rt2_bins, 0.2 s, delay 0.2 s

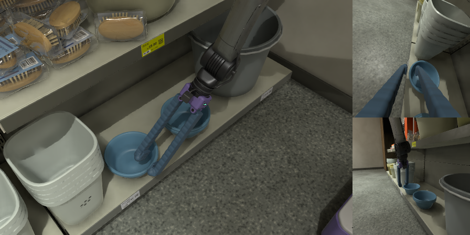R 803 426 258, 16 56 -81, 98 1 20, 40. Camera 273 779 1200, 49 -44 -75, -68 -74 -1

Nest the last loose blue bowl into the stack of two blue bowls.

0 129 130 121 128 128 128 201
